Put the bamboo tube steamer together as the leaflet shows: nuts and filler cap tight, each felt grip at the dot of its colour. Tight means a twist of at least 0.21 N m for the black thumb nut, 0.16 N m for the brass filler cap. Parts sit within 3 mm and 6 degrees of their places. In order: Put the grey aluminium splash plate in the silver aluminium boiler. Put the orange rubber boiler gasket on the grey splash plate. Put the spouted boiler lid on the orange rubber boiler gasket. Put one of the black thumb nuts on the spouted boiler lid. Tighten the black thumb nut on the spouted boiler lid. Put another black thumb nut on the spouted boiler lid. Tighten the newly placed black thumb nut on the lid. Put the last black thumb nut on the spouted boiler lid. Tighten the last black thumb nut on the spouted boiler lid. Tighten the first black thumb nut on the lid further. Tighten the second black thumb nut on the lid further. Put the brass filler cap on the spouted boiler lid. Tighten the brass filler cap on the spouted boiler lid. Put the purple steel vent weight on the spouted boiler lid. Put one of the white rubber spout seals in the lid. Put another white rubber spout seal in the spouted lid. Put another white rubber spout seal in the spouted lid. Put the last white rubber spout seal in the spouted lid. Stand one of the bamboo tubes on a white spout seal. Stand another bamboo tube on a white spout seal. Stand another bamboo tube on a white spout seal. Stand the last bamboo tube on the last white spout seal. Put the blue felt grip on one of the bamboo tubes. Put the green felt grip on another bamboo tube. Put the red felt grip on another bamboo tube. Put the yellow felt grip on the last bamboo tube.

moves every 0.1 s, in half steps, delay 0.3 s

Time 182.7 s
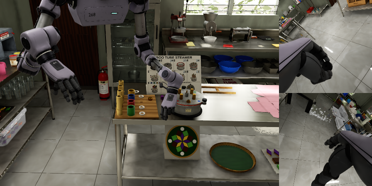C525 R433598452500600500589500455096t515488623i526605624m505606625r484606622l460602603e372591519 L538680555500600500533500594023t514472624i522434625m505435625r488457555l472460550e503603637

L506492519500462500500
L506492519501460498500
L507492517499460497500i500507498
L504490518498460499500
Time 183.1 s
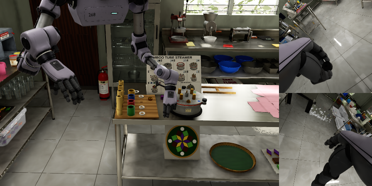C525 R433598452500600500589500455096t515488623i526605624m505606625r484606622l460602603e372591519 L539678558499600500508500600023t514472624i522434625m505435625r488457555l472460550e499601641

L504490518500462500500
L505492516501462498500
L505492516501460498500
L506492519500460500500
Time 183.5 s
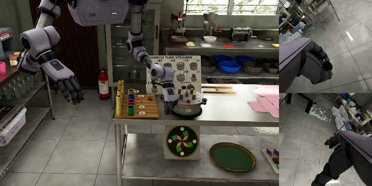C525 R433598453500600500589500455096t515488623i526605624m505606625r484606622l460602603e372591519 L540676562499600500476500597022t514472624i522434625m505435625r488457555l472460550e491599646

L506492519500460500500
L507492517501460498500
L505492516501460498500
L505492516500460500500
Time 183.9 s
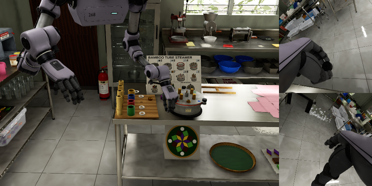C525 R433598453500600500589500455096t515488623i526605624m505606625r484606622l460602603e372591519 L541674566499600500450500586022t514472624i522434625m505435625r488457555l472460550e484598647

L507490517500460500500
L507490517500460500500
L507490517501460498500
L508492520501460498500
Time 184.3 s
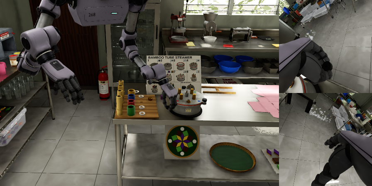C525 R433598452500600500589500455096t515488623i526605624m505606625r484606622l460602603e372591519 L543672570499600500427500568022t514472624i522434625m505435625r488457555l472460550e479597647

L506490519500460500500
L506490519500460500500
L507490517500462500500
L505490516500462500500
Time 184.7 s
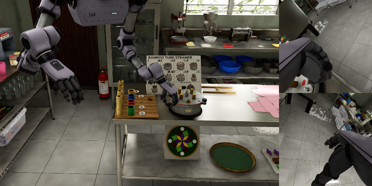C525 R433598452500600500589500455096t515488623i526605624m505606625r484606622l460602603e372591519 L544670574500600500410500544022t514472624i522434625m505435625r488457555l472460550e475596646

L507490517500460500500t502488498
L507492517502460501500
L509492518503460499500
L508490520501460498500
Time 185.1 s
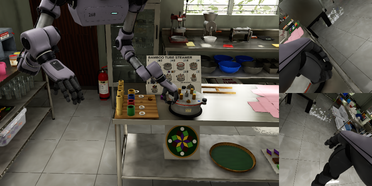C525 R433598452500600500589500455096t515488623i526605624m505606625r484606622l460602603e372591519 L545668577500600499401500517023t514472624i522434625m505435625r488457555l472460550e473597644

L508490520500460500500t502491497i500506498m500504499
L508492520500460500500t501492498i500505498m500503499
L508494520502462501500t501493498
L507494522502462501500t501491498i500505499
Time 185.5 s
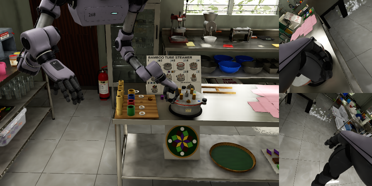C525 R433598452500600500589500455096t515488623i526605624m505606625r484606622l460602603e372591519 L547666581500600499400500491023t515472624i522434625m505435625r488457555l472460550e473597642

L507492522502460501500t501489497i500506499m500504499
L507492522500460500500t501488497i500507499m500505499
L508492523501460498500
L512494524503460499500
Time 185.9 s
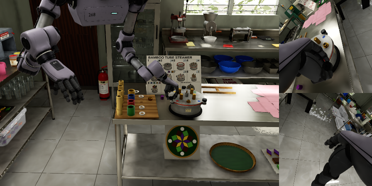C525 R433598453500600500589500455096t515488623i526605624m505606625r484606622l460602603e372591519 L548664586500600500408499460023t515472624i522434625m505435625r488457555l472460550e475599639

L511498526502462501500t500490498m500504498
L508502527502462501500t500491498i500506498
L505516521500472500500t500492498i500505498m500503498
L502528513500482500500t501493498m500502499
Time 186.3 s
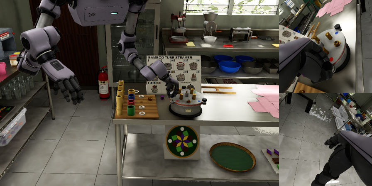C525 R433598452500600500589500455096t515488623i526605624m505606625r484606622l460602603e372591519 L550663590500600500421500438023t515472624i522434625m505435626r488457555l472460550e479600638

L501524507t501492498
Lt501489498i500506499m500504499
Lt502486497i500507499m500505499
Lt502486496i500508498m500506498
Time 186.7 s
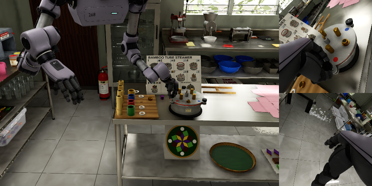C525 R433598452500600500589500455096t515488623i526605624m505606625r484606622l460602603e372591519 L551667594500600500434500425023t515473624i522434625m505435625r488457555l472460550e483601637

L503498499t501488497i500507498m500505498
L505500498t501491497
L507500499t501492498i500506498m500504499
L504504500
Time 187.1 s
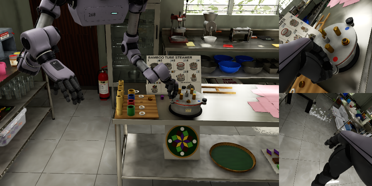C525 R433598452500600500589500455096t515488623i526605624m505606625r484606622l460602603e372591519 L551667594500600500434500425022t515472624i522434625m505435625r488457555l472460550e484601637

L503506499t501490498
L500508500t501489497
L500508500t501488497
L499510502
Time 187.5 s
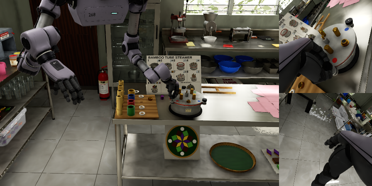C525 R433598453500600500589500455096t515488623i526605624m505606625r484606622l460602603e372591519 L552668594500600500434500425023t515473624i522434625m505435625r488457555l472460550e485602637

L499510502m500505498
L500500500i500507498
L497498501
hold
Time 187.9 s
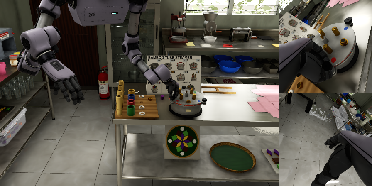C525 R434598452500600500589500455096t515488623i526605624m505606625r484606622l460602603e372591519 L553669594500600500434500425022t515472624i522434625m505435625r488457555l472460550e485602637

hold
hold
hold
L499500502t501487497
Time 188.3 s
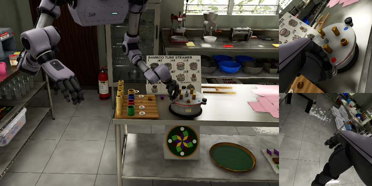C525 R433598452500600500589500455096t515488623i526605624m505606625r484606622l460602603e372591519 L552669594500600500434500425022t515472624i522434625m505435625r488457555l472460550e485602637

L499498502
L499496502
L499496502t501488497
L496498503
L497504501
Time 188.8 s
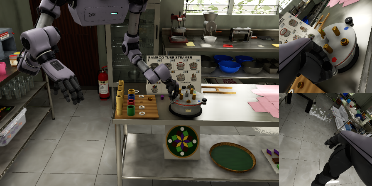C525 R433598452500600500589500455096t515488623i526605624m505606625r484606622l460602603e372591519 L552669594500600500434500425022t515472624i522434625m505435625r488457555l472460550e485602637

L498508499
L501510498t501489497i500506499m500504499
L500512500
L500500500t502490498
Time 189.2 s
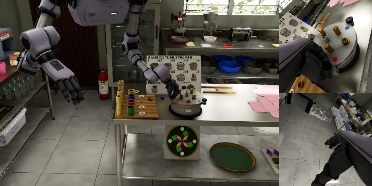C525 R433598452500600500589500455096t515488623i526605624m505606625r484606622l460602603e372591519 L552669595500600500434500425022t514472624i522434625m505435625r488457555l472460550e484601637

Lt501489497m500505498
hold
hold
hold
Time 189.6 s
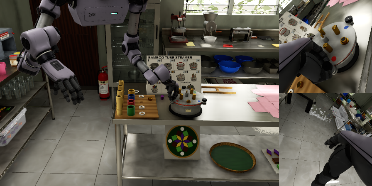C525 R433598452500600500589500455096t515488623i526605624m505606625r484606622l460602603e372591519 L552669594500600500434500425023t515472624i522434625m505435625r488457555l472460550e485602637

hold
L500498500
L500496500t501490498
L500494500
L500496500t501491498m500504499
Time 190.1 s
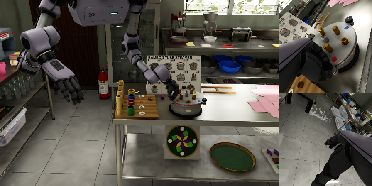C525 R433598452500600500589500455096t515488623i526605624m505606625r484606622l460602603e372591519 L552669595500600500434500425023t515472624i522434625m505435625r488457555l472460550e484602637

L501498498i500505499
L501504498t501491498m500503499
L501508498t501492498
L500510500
